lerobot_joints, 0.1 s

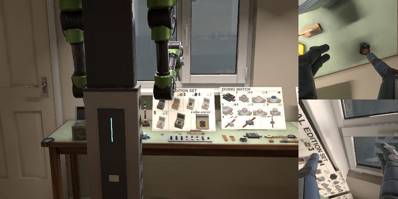R joints 11 0 135 0 -106 0, 563 -311 412, 91 -18 -36, 35 -7 93, 126, tips 0 -75 146, 12 74 147, -12 74 147. L joints 1 5 103 -35 -88 -122, 519 298 195, 0 -1 -100, 43 90 0, 81, tips 0 50 145, 12 -48 147, -12 -48 146. Torso joints 728. Base. Camera -1510 -294 656, 97 9 -21, 9 -100 -2
{"right_j1.pos": 11.2, "right_j2.pos": -0.2, "right_j3.pos": 134.8, "right_j4.pos": 0.1, "right_j5.pos": -105.7, "right_j6.pos": 0.3, "right_grip.pos": 100, "right_thumb_x.pos": 0.0, "right_thumb_y.pos": -74.9, "right_thumb_z.pos": 145.6, "right_index_x.pos": 11.5, "right_index_y.pos": 73.7, "right_index_z.pos": 146.7, "right_middle_x.pos": -11.5, "right_middle_y.pos": 73.7, "right_middle_z.pos": 146.7, "left_j1.pos": 1.3, "left_j2.pos": 4.8, "left_j3.pos": 103.4, "left_j4.pos": -35.1, "left_j5.pos": -87.8, "left_j6.pos": -121.6, "left_grip.pos": 64, "left_thumb_x.pos": 0.0, "left_thumb_y.pos": 49.6, "left_thumb_z.pos": 145.2, "left_index_x.pos": 11.5, "left_index_y.pos": -48.3, "left_index_z.pos": 146.5, "left_middle_x.pos": -11.5, "left_middle_y.pos": -48.2, "left_middle_z.pos": 146.4, "t1.pos": 728.3, "forward.pos": 0.0, "left.pos": 0.0, "turn_left.pos": 0.0}

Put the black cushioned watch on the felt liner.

{"right_j1.pos": 11.9, "right_j2.pos": -0.3, "right_j3.pos": 134.7, "right_j4.pos": 0.7, "right_j5.pos": -105.6, "right_j6.pos": -0.1, "right_grip.pos": 100, "right_thumb_x.pos": 0.0, "right_thumb_y.pos": -74.8, "right_thumb_z.pos": 145.6, "right_index_x.pos": 11.5, "right_index_y.pos": 73.6, "right_index_z.pos": 146.8, "right_middle_x.pos": -11.5, "right_middle_y.pos": 73.6, "right_middle_z.pos": 146.7, "left_j1.pos": 0.8, "left_j2.pos": 4.8, "left_j3.pos": 103.6, "left_j4.pos": -35.5, "left_j5.pos": -88.1, "left_j6.pos": -121.3, "left_grip.pos": 64, "left_thumb_x.pos": 0.0, "left_thumb_y.pos": 49.2, "left_thumb_z.pos": 145.2, "left_index_x.pos": 11.5, "left_index_y.pos": -47.9, "left_index_z.pos": 146.5, "left_middle_x.pos": -11.5, "left_middle_y.pos": -47.9, "left_middle_z.pos": 146.4, "t1.pos": 728.3, "forward.pos": 0.2, "left.pos": 11.8, "turn_left.pos": 0.4}
